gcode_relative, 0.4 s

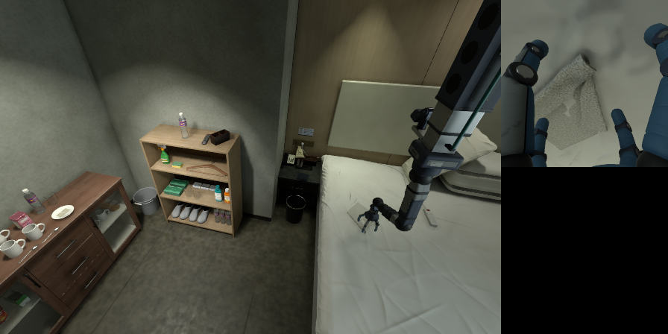R 190 45 84, 0 0 -100, 57 82 0, 116, tips 0 -65 154, 87 0 143, 0 67 148, -89 0 144. Base. Camera -1120 769 1529, 79 13 -60, 16 -99 0

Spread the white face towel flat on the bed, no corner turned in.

G91 G1 X0.0 Y0.0 Z0.0 A0.0 B0.0 C0.0 S150.1
M100 (thumb) 0.0 -4.3 -2.0
M100 (index) 6.0 0.0 -4.2
M100 (middle) 0.0 1.7 -0.5
M100 (ring) -5.7 0.0 -4.4
